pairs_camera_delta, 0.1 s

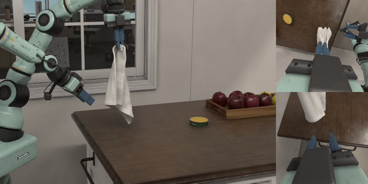R -196 28 1704, 58 58 57, 57 21 -79, 44. L -72 -185 1734, 8 97 24, -94 16 -31, 5. Camera 617, 1 -97 -25

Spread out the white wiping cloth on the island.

R: position x=+4 y=+0 z=+3 rotation rx=+0.7 ry=-3.2 rz=-1.7 grip=-3 | L: position x=+2 y=+2 z=-7 rotation rx=+2.1 ry=+16.6 rz=+3.7 grip=-5
